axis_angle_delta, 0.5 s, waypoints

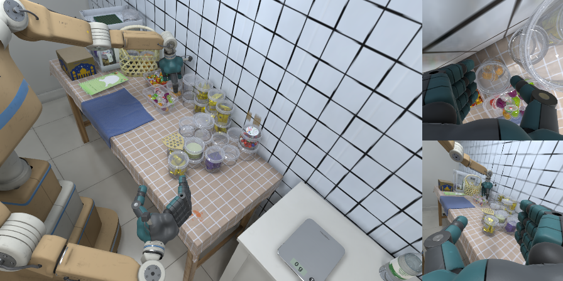R 565 -44 225, -5 100 0, 97 4 25, 119, tips 0 -74 180, 43 71 184, 14 71 184, -14 71 184, -43 71 184. L 475 740 101, 11 14 -98, 33 -94 -10, 80, tips 0 56 180, 43 -51 184, 14 -51 184, -14 -51 184, -43 -51 184. Camera 654 -507 990, 5 68 -73, 99 6 13

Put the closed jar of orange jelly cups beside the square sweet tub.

right position: -0.1 -0.1 0.1; gripper: 12.0; thumb: 0.0 -0.1 0.0; index: 0.0 0.1 0.0; middle: 0.0 0.0 0.0; ring: 0.0 0.0 0.0; little: 0.0 0.1 0.0
left position: -0.1 0.0 -0.1; rotation: 0.61 0.14 0.78 0.1; gripper: 6.6; thumb: 0.0 -2.5 -0.3; index: 0.0 1.2 -0.1; middle: 0.0 1.2 -0.1; ring: 0.0 1.2 -0.1; little: 0.0 1.2 -0.1
